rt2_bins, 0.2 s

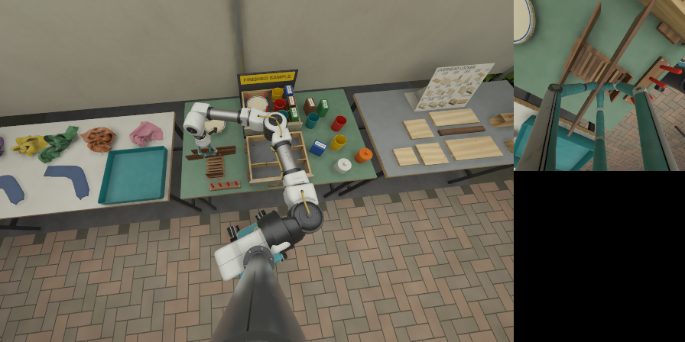R 591 15 156, 0 0 -100, -96 29 0, 2, tips 0 -9 198, 4 5 197, -4 5 197. Base. Camera 49 -29 1081, 32 -16 -93, -44 -90 0

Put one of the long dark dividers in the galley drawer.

0 118 100 140 128 128 158 241 128 128 128 128 128 128 128 128 128 128 128 128
